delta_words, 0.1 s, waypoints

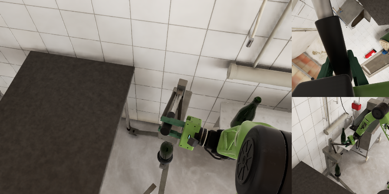R 50 794 379, -94 0 34, -18 86 -48, 34. Base. Camera 1342, 0 85 53, 100 0 0

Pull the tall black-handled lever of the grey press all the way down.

R left 2 down 13 near 5 tipaway 3 tipright 1 close 34 B500501500
